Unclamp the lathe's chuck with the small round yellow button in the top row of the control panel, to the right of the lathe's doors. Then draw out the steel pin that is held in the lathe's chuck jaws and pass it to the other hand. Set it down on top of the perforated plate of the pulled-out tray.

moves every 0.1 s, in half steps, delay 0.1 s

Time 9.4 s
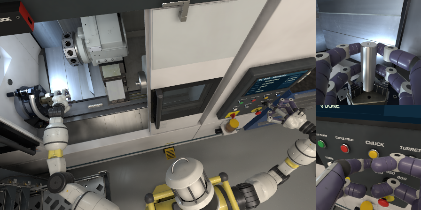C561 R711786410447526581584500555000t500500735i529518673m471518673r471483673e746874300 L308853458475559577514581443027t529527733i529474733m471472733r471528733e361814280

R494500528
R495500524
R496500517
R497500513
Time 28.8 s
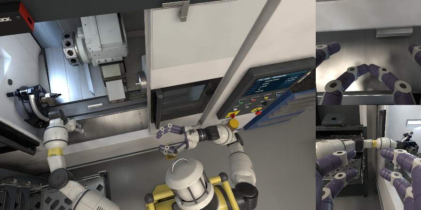C561 R515785338401500483483500599058t529458735i529541734m471542735r471458734e673875367 L325903389504600495402503483165t529610734i529419735m471490732r471510732e363810283

L475526491497492505500
L489512496499496504500
hold
hold
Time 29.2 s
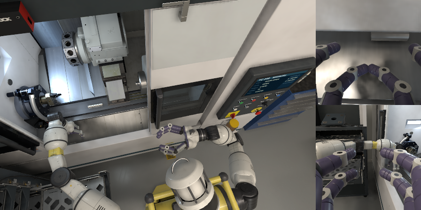C561 R515785338401500483483500599058t529458735i529541734m471542735r471458734e673875367 L321908387503600493403501477165t529610734i529419735m471490732r471510732e364813285

hold
Lt500496502i500502501m500514494r500486494
Lt500457513i500503505m500505502r500495502
Lt500413514i500541511m500497511r500503511
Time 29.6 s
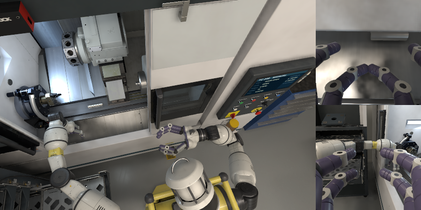C561 R515785338401500483483500599058t529458735i529541734m471542735r471458734e673875367 L321907388502600493403500477161t529607736i529420735m471490732r471510733e364812284

Lt500377496i500551513m500492515r500508514
Lt500370463i500555508m500498510r500502510
Lt500412460m500493506r500508507
Lt500455471m500504501r500497502
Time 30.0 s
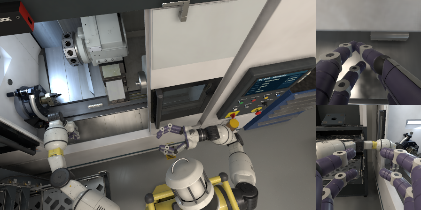C561 R515785338401500483483500599058t529458735i529541734m471542735r471458734e673875367 L321907388502600494403500477000t530472735i529456751m471483748r471518748e364812284

Lt499480487i500529497m500504500r500495499
Lt494485490i500539488m500513490r500488490
Lt484507501i500542465m500509468r500490467
Lt477524503i500537436m500504440r500499441
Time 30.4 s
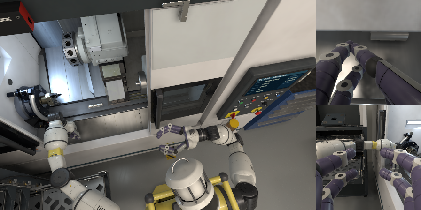C561 R515785338401500483483500599058t529458735i529541734m471542735r471458734e673875367 L321907388502600493403500477000t529468732i529452751m471488747r471512746e364812284

Lt477534506i500530429m500495439r500505439
Lt488523502i500521443m500494459r500507455
Lt494511499i500497478m500493480r500505485
Li500497494m500495491r500506499
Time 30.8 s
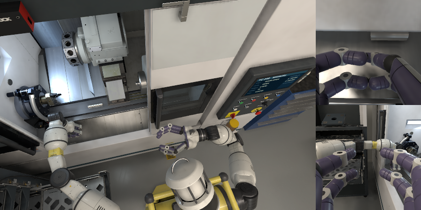C561 R515785338401500483483500599058t529458735i529541734m471542735r471458734e673875367 L321907388502600494403500477000t503496736i529486679m471487682r471513680e364812284

Lr500503498
Lt511513506i500507502m500499498r500503496
Lt511513506i500507502
Lt511513505i500497506r500503500
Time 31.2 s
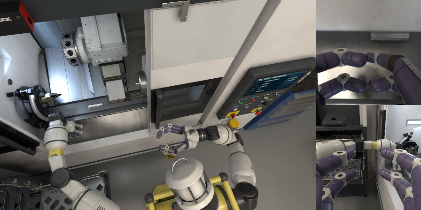C561 R515785338401500483483500599058t529458735i529541734m471542735r471458734e673875367 L322908388502600493403500478000t507507738i529486675m471482673r471515674e364812284

Lt511513504i500491508
Lt511514503
Lt511514502i500493507
Lt510514501i500495506
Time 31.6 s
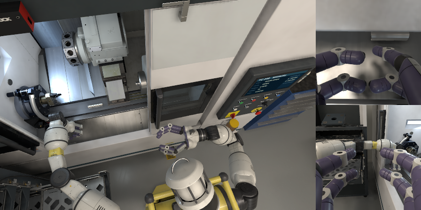C561 R515785338401500483483500599058t529458735i529541734m471542735r471458734e673875367 L322908388502600493403500478019t521524743i529480683m471482673r471515673e364812284

Lt507514501i500496505
Lt504513500i500497505
Lt501513499i500497505
Lt500513499i500497505
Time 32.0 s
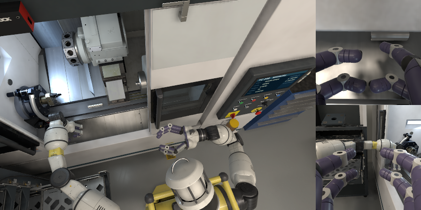C561 R515785338401500483483500599058t529458735i529541734m471542735r471458734e673875367 L322908388502600493402500478041t530542744i529475690m471482673r471515673e364812284

Lt500513499i500497505
Lt500513498i500498505
L496498499t500513498i500498505
L493502497t500513498i500497505
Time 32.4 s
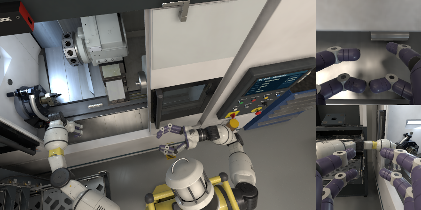C561 R515785338401500483483500599058t529458735i529541734m471542735r471458734e673875367 L322908388502600493402500478062t530559742i529471697m471482673r471515673e364812284

L491508496t500513497i500497505
L488516493t500513497i500497505
L485524489t500514497i500497505
L481528488t500514496i500496504
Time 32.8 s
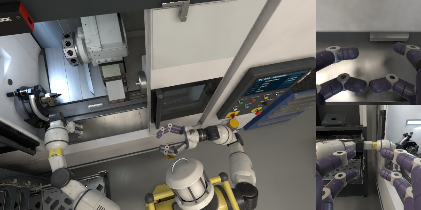C561 R515785338401500483483500599058t529458735i529541734m471542735r471458734e673875367 L321910387501600493402499478083t530576739i529467703m471482673r471516673e364813284

L479528488504496499500t500513496i500496504
L476528487t500512496i500496504
L475526487t500507497i500497504
L471522488504498499500i500497504
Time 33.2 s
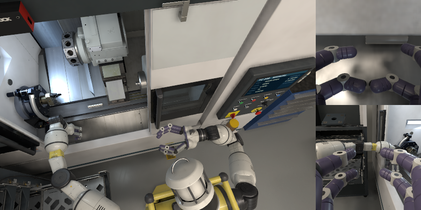C561 R515785338401500483483500599058t529458735i529541734m471542735r471458734e673875367 L317917385501600493402499478104t530593734i529463709m471482673r471516673e363816283

L468520487t500501499i500496504
L465518483506496499500t500500499i500496504
L463516484t500500499i500496504
L461510482i500496504
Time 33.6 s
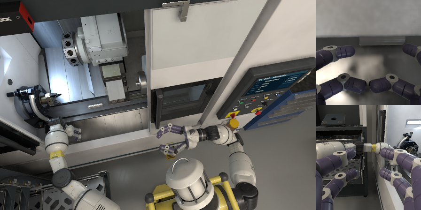C561 R515785338401500483483500599058t529458735i529541734m471542735r471458734e673875367 L313922384498600494402497480110t530594732i529458714m471482673r471516673e364819283

L463502484i500496504
L468496485t500500499i500496504
R500500498 L470494484t500499499i500496504
L472492484509490484500t500499501i500495503
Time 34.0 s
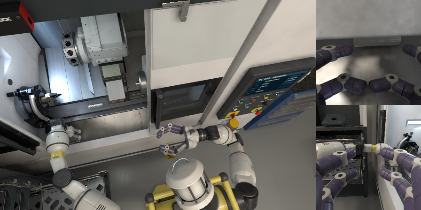C561 R515785338401500483483500599058t529458735i529541734m471542735r471458734e673875367 L310924383493600493402492482115t530594731i529453719m471482673r471516673e364820283

Li500495503
Lt500498501i500495503
Li500495503
L480488486t500500499i500495503
L493486487t500500499i500495503
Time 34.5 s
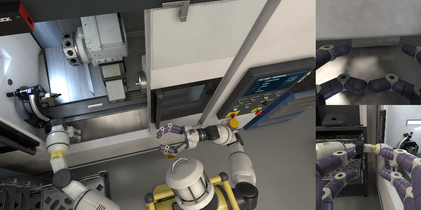C561 R515785338401500483483500599058t529458735i529541734m471542735r471458734e673875367 L310925383492599493402490482120t530592732i529446723m471482673r471515673e363819283

L508484492i500495503
R500498498 L524484498t500500499i500495503
L531486503i500495503
L530492505i500495502
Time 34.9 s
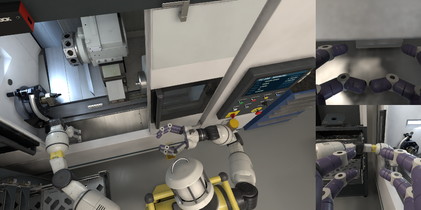C561 R515785338402500483483500598058t529458735i529541734m471542735r471458734e673875367 L313923382497600493402495480127t530592731i529439727m471482673r471517674e363819282

R498502500 L524498505t500499499i500495502
R498500500 Li500495502
Lt500499500i500495502
R500500500 L500500500t500498500i500495502
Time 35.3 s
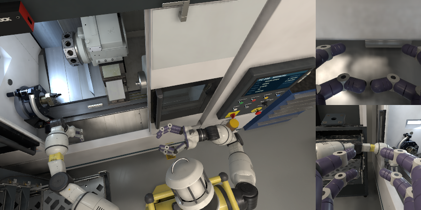C561 R515785338401500483483500599058t529458735i529541734m471542735r471458734e673875367 L318922383500600496403499478132t530591730i529433730m471482673r471518674e361819278

L500500502i500495502
R500500500 Li500495502
Lt500511503i500495502
Li500494502
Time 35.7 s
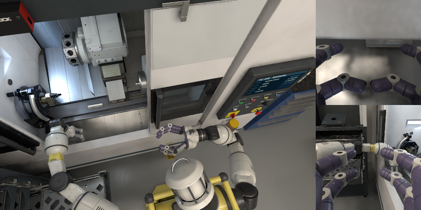C561 R515785338401500483483500599058t529458735i529541734m471542735r471458734e673875367 L318922384501600497403500477137t530589730i529426733m471482673r471518674e361819279

Lt500512502i500495501
Lt500508501
Lt500506501
Lt500504501
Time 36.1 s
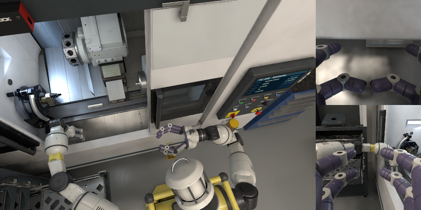C561 R515785338401500483483500599058t529458735i529541734m471542735r471458734e673875367 L318922384501600497403500477158t530604733i529420735m471482673r471518674e361819279

Lt500502501
Lt500502501
hold
Lt500502500
Lt500502500
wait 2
L500504500t500501500
L498510499499500502500t500501500
L493516497499500506500t500501500
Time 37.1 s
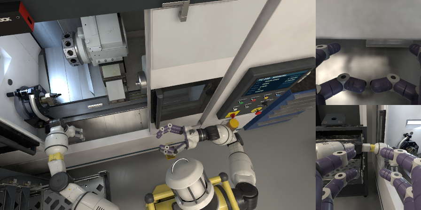C561 R515785338401500483483500599058t529458735i529541734m471542735r471458734e673875367 L318922384501600497403500477166t530612735i529420734m471482673r471518674e361819279

L489520498499500506500t500501500
L484522493501500506500t500501500
L480522492501500506500t500501500
L480514492t500501500
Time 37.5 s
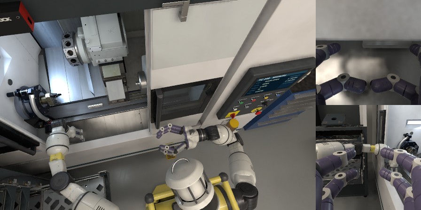C561 R515785338401500483483500599058t529458735i529541734m471542735r471458734e673875367 L316927383497600496403496477167t530613735i529420734m471482673r471518674e361820279

L483508496
L487504497500500502500t500501500
L491502498
L496500499
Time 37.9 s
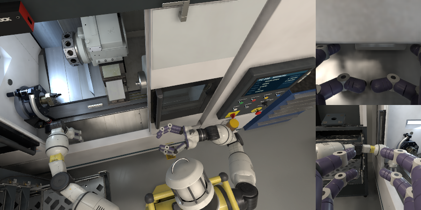C561 R515785338401500483483500599058t529458735i529541734m471542735r471458734e673875367 L312929382495600496403495477168t530614735i529420734m471482673r471518674e361822279

hold
hold
Lt500501500
L500500500
L498508499
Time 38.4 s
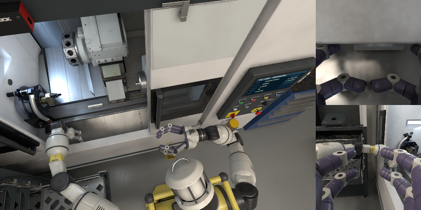C561 R515785338401500483483500599058t529458735i529541734m471542735r471458734e673875367 L311929382494600496403493477169t530615735i529420734m471482673r471518674e361821278

L493516497
L493524497
R500500500 L496526499
L498522499
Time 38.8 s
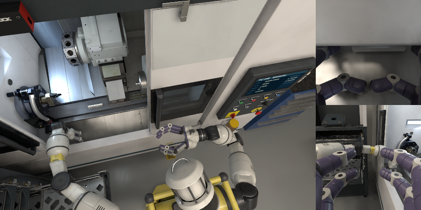C561 R515785338401500483483500599058t529458735i529541734m471542735r471458734e673875367 L310933382494600496403493477170t530616735i529420734m471482673r471518674e362823279

L502516500
L507508503
L513504503501500498500
L517502504
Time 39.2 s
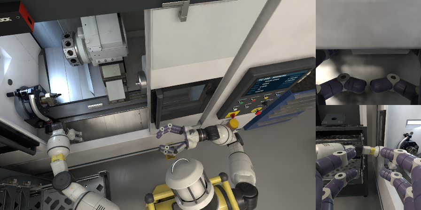C561 R515785338401500483483500599058t529458735i529541734m471542735r471458734e673875367 L311936382495600497403494477170t530615735i529420734m471482673r471518674e362825280

L519500504501500498500t500501500e495492497
L526498506501500496500t500499500
L530496507501500494500t500497501
L535496508501498494500
